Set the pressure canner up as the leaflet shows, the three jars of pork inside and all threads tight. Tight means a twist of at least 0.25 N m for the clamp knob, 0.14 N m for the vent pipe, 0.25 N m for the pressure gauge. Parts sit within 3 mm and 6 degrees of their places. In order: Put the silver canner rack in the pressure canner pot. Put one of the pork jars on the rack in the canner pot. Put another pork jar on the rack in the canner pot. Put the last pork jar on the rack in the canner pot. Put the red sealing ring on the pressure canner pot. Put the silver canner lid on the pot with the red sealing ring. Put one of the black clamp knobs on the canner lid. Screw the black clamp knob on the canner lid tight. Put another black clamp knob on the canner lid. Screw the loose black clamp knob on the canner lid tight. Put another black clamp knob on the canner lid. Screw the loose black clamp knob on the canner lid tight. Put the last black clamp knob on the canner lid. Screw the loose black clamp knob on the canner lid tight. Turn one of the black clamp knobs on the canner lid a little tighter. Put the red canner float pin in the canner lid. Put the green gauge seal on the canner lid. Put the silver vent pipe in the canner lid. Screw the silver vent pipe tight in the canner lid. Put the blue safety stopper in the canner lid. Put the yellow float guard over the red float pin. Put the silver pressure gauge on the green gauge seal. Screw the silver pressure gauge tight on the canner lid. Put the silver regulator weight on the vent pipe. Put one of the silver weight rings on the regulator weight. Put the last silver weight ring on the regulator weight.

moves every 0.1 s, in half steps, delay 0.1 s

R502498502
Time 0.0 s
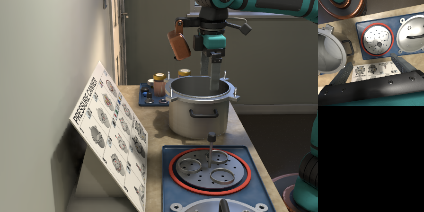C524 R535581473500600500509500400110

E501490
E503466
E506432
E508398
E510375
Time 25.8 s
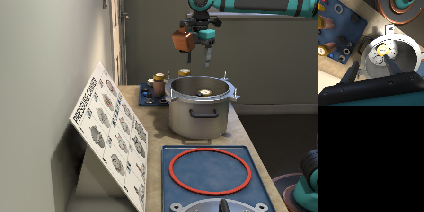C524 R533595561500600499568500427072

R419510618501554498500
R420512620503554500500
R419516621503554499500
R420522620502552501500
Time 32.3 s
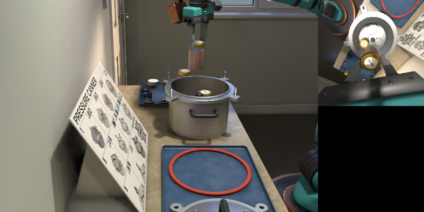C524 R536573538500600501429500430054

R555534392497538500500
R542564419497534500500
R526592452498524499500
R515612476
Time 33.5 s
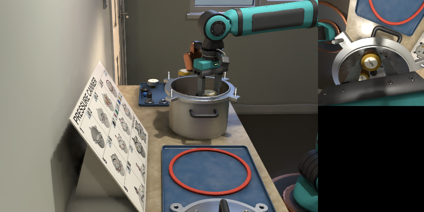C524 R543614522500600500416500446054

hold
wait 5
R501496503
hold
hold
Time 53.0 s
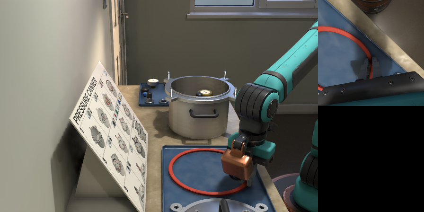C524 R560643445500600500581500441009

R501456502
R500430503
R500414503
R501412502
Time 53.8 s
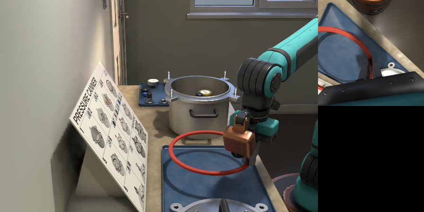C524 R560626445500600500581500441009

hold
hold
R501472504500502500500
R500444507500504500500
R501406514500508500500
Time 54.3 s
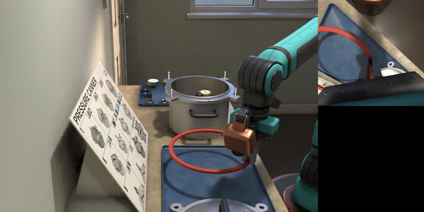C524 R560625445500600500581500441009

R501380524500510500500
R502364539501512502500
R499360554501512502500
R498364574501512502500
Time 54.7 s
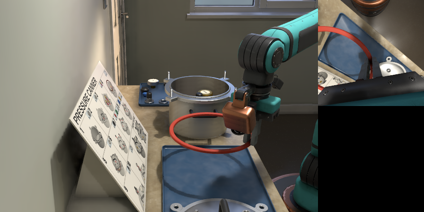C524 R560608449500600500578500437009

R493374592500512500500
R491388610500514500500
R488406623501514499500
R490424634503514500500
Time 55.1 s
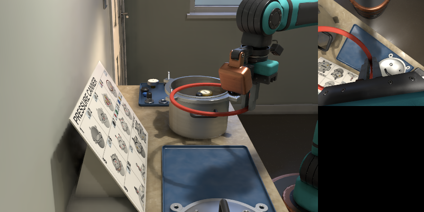C524 R558590462500600499573500432009

R491440644503512500500
R493458653501512501500
R492472657501512501500
R490490659501514501500
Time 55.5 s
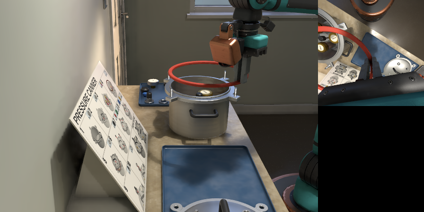C524 R557581483500600499568499427009

R486506653501514501500
R489536635503514500500
R493564613503512500500
R496592580502510501500
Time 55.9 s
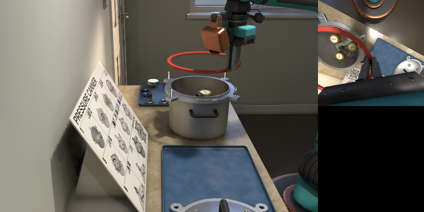C524 R555582505500600499563499422009

R499610550502508501500
R500602526
R502582511
R502550504
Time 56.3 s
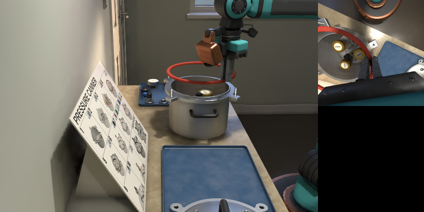C524 R554598513500600500560500420009

hold
hold
hold
hold
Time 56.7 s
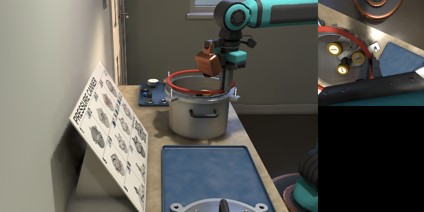C524 R554602513500600500560500420009

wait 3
R503498500
hold
hold
R501508498
R500518500
R498522499
R499522502
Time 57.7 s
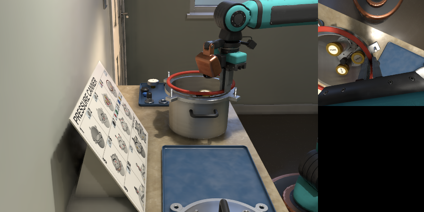C524 R554604513500600500560500420009

hold
R502506501
hold
hold
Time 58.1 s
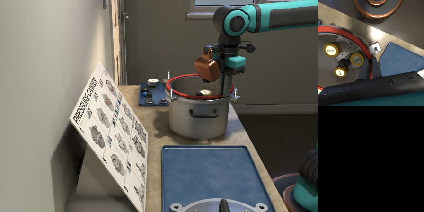C524 R554606513500600500560500420009

R503500500500500500515
R503498500500500500513
hold
R502498501
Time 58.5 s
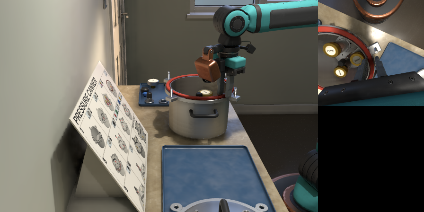C524 R554607513500600500560500420022

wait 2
R501478498
R500456497
R499426494500498500500
R498408486500492500518
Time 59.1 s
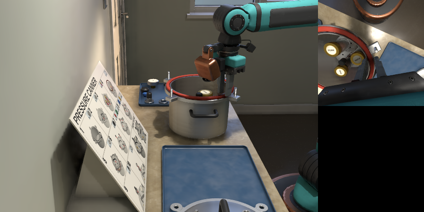C524 R554603512500600500560500420022

R495412459500486500500
R490430427500480500500
R486460395500476500500
R482486371500472500500
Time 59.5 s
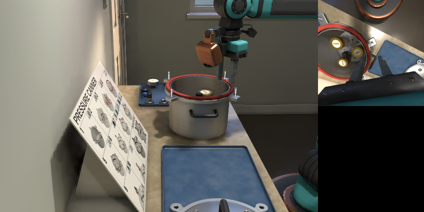C524 R553591506500600500565500424040

R480506357500470500500
R479516351500468500500
R476522350500468500500
R476522350499468499500
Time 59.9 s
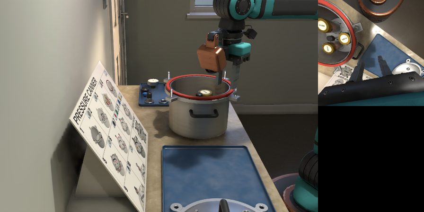C524 R549592485500600501576501435040

R479522352497468500500
R482520350497468500500
R483522353498468501500
R482524353498468501500
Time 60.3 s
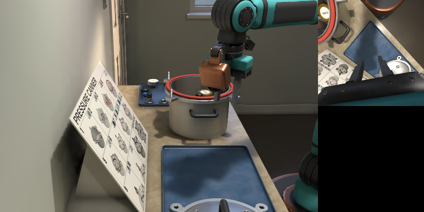C524 R546595463500600501586500448040

R482524353498468501500
R483524351497468499500
R481520347499468498500
R479520346499468498500
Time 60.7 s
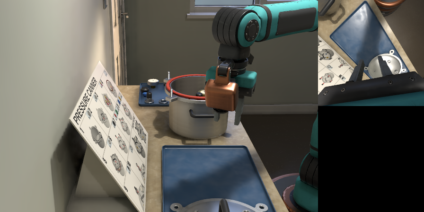C524 R543599441500600500593500463040

R480524349500468500500
R480532355498468501500
R484544361498468501500
R485558368498468500500
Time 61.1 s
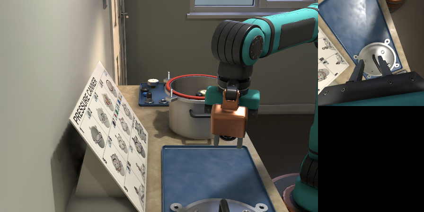C524 R540603418500600501598500479040

R488576384498470500500
R492590406498472500500
R496586440498478500500
R498572468
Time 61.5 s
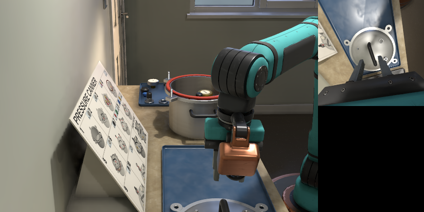C524 R537614401500600501600500495040

R500544490498492500500
hold
R500506502
hold
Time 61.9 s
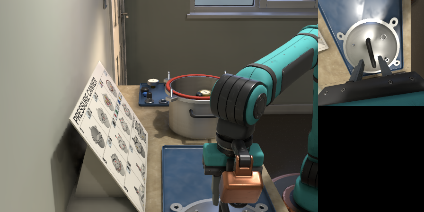C524 R537622398500600500600500499040

hold
hold
R502498502
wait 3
R502496504
hold
hold
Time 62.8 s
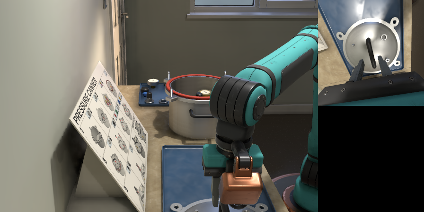C524 R537622398500600500600500500040

R504510502
R506526502
R506542502
R506552502
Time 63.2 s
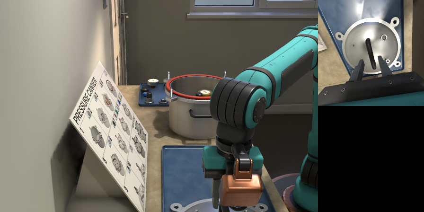C524 R537625398500600500600500500040

R504548502
R502540502
R502524502
hold
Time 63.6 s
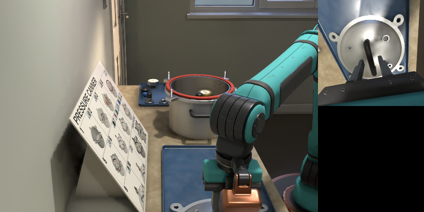C524 R538632398500600500600500500040

R502502502
hold
R502496502500500500460
hold
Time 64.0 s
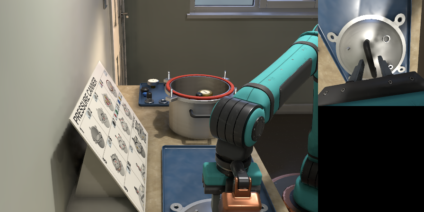C524 R538633398500600500600500500039

hold
hold
R502494502
R502476502
R502454504
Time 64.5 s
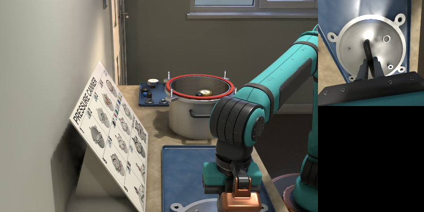C524 R538633398500600500600500500016

R502426504
R502404506
R500396504
R500410502
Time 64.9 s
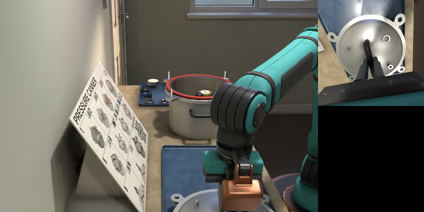C524 R538622399500600500600500500016

R500436500
R500462500
hold
hold
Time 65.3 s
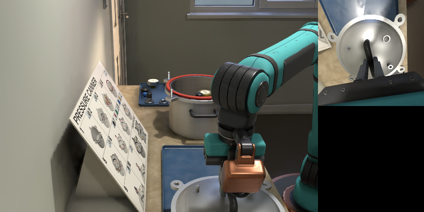C524 R537616398500600500600500500016

hold
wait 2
R502478524
R502468550
R502454582
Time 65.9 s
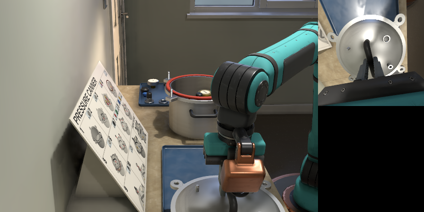C524 R537615399500600500600500500016

R504444606
R504440620
R504438628
R504438632
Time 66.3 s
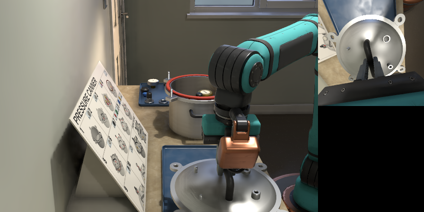C524 R538609414500600500600500500016

R502440634
R502440636500498500500
R500440634
R500440632
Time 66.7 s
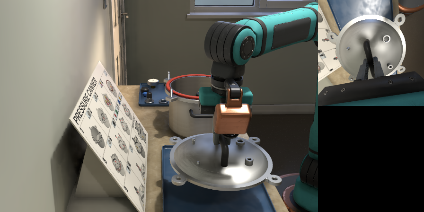C524 R538601434500600500600500500016

R501438628
R501438628
R503436628
R501436630500500502500
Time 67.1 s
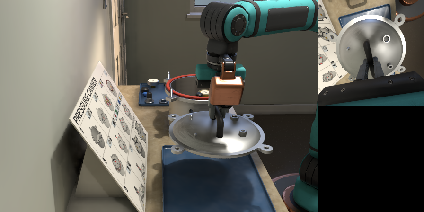C524 R537594453500600500600500501016

R501438632
R499438634
R499436634
R499436634
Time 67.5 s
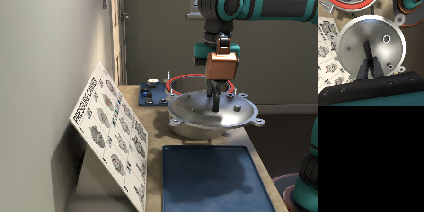C524 R537586472500600500600500501016

R499436632
R501436634500500500500
R501438636
R502444640
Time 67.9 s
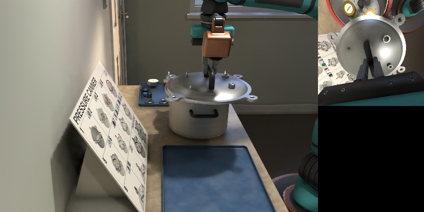C524 R537577492500600500600500501016

R502452640
R502462642
R502472642
R500490636
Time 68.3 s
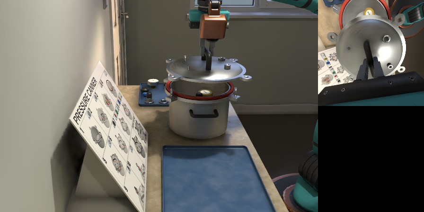C524 R537571512500600500600500501016

R500512626502498500500
R501542602
R499566574
R499572544500500500500
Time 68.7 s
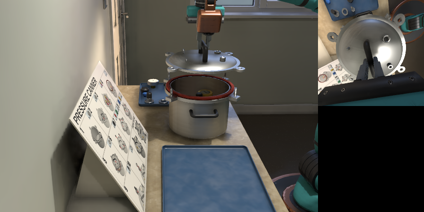C524 R537574531500600500600500502016

R499564522
R502540510
hold
hold
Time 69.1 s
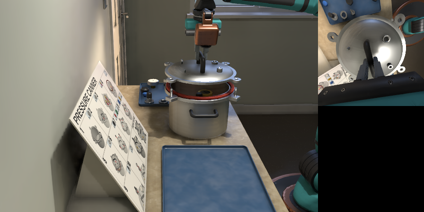C524 R537585535500600500600500502016

R502494500
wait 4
R502490498
hold
hold
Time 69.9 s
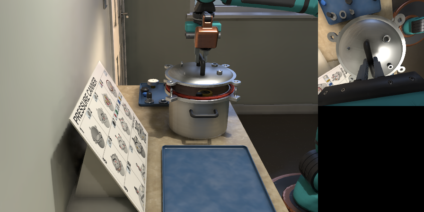C524 R537586535500600500600500502016

R504502498
R504514498
R504522498
R504524498
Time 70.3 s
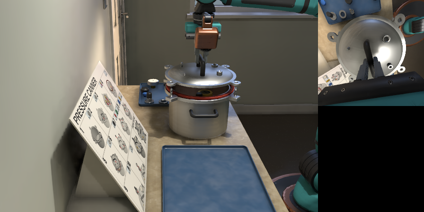C524 R537587534500600500600500502016

R502524500
R502522500
R502520500
R502512500
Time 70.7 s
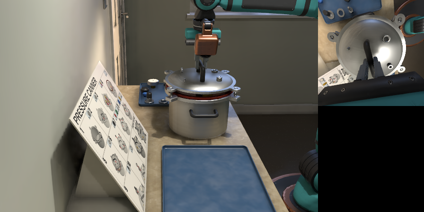C524 R537592534500600500600500502016

R502504500
hold
R502494500
hold
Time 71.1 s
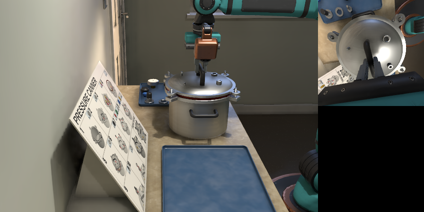C524 R537594534500600500600500502016

hold
R502500500500500500520
hold
hold
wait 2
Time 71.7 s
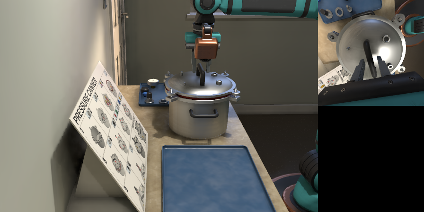C524 R537594534500600500600500502036

hold
R502476500
R502452500
R502420502500502500500
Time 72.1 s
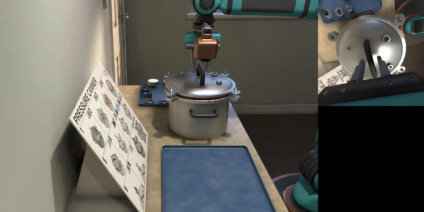C524 R537592534500600500600500502036

R502402508500504500514
R497410528500508500500
R489432552500512500500
R480472584500516500500
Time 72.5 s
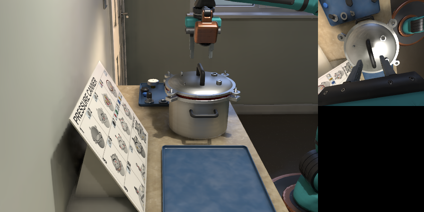C524 R536579537500600500600500499050

R471510610500518500500
R468544625500522500500
R467566632502522500500
R466578629502524502500
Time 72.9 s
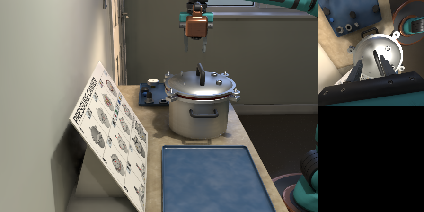C524 R531583554500600499599500489050

R468584628502524502500
R469586626502524502500
R471588625502524500500
R474594622502522500500
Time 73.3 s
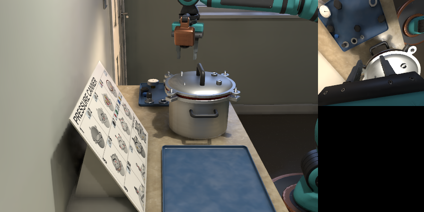C524 R526596573500600500597500477050

R475604617500522500500
R476616610501522502500
R480624600501524502500
R484632579503524501500
